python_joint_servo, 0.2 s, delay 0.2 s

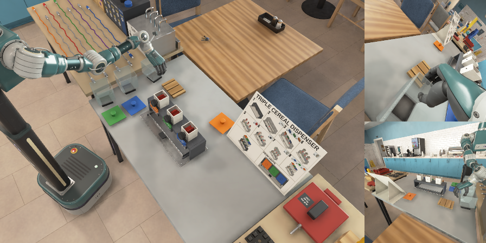R joints 50 0 9 36 -44 -84 89, 667 -306 99, 0 0 -100, -2 -100 0, 29, tips 15 25 124, 21 68 125, 4 70 125, -13 69 122, -28 71 109. Torso joints 791. Base. Camera -283 -1125 1320, 48 33 -82, 57 -82 0
arm.servo_j([0.877, 0.006, 0.162, 0.629, -0.771, -1.462, 1.550])
arm.gripper.move(0.029)
arm.move_thumb(0.015, 0.025, 0.124)
arm.move_index(0.021, 0.068, 0.125)
arm.move_middle(0.004, 0.070, 0.125)
arm.move_ring(-0.013, 0.069, 0.122)
arm.move_little(-0.028, 0.071, 0.109)
torso.move(0.791)
base.move(0.000, 0.000, 0.000)

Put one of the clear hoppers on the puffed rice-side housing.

arm.servo_j([0.877, 0.006, 0.162, 0.627, -0.771, -1.461, 1.551])
arm.gripper.move(0.022)
arm.move_thumb(0.015, 0.030, 0.124)
arm.move_index(0.021, 0.063, 0.125)
arm.move_middle(0.004, 0.065, 0.125)
arm.move_ring(-0.013, 0.062, 0.122)
arm.move_little(-0.028, 0.065, 0.109)
